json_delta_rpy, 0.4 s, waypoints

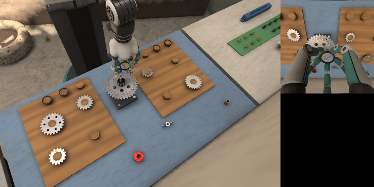R 518 135 195, 0 0 -100, 65 76 0, 40, tips 0 -27 146, 26 -8 146, 17 23 146, -17 24 146, -26 -8 146. Base. Camera 942 21 770, -43 20 -88, 33 94 5

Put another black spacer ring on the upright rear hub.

{"arm": {"position": {"x": 27.3, "y": -26.0, "z": -37.8}, "rotation": {"roll": -0.3, "pitch": -0.1, "yaw": 0.0}, "grip": 0.16, "thumb": {"thumb_x": 0.0, "thumb_y": 2.5, "thumb_z": -0.9}, "index": {"index_x": -3.7, "index_y": 1.0, "index_z": -1.5}, "middle": {"middle_x": -2.9, "middle_y": -2.9, "middle_z": -1.7}, "ring": {"ring_x": 2.5, "ring_y": -3.9, "ring_z": -2.0}, "little": {"little_x": 3.5, "little_y": 1.4, "little_z": -1.2}}, "base": {"forward": -0.1, "left": 0.0, "turn_left": 0.0}}
